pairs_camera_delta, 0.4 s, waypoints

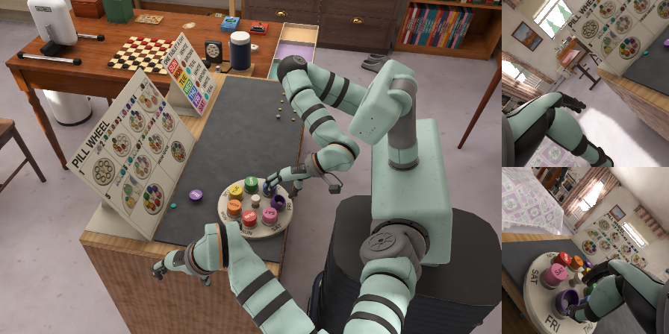R 84 72 1053, -25 67 70, -97 -22 -14, 45, tips 13 13 104, 17 69 105, 3 71 105. L -139 229 796, 0 69 72, 97 16 -15, 81, tips 13 11 103, 18 -87 105, 3 -89 105. Camera 881, 1 -70 -72

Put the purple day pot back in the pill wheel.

R: position x=+2 y=+4 z=+5 rotation rx=+0.2 ry=-3.3 rz=-0.8 grip=+2 thumb thumb_x=+0 thumb_y=-3 thumb_z=+0 index index_x=+1 index_y=+0 index_z=+0 middle middle_x=+0 middle_y=-2 middle_z=+0 | L: position x=+0 y=+0 z=+1 thumb thumb_x=+0 thumb_y=+0 thumb_z=+0 index index_x=+0 index_y=-2 index_z=+0 middle middle_x=+0 middle_y=+0 middle_z=+0
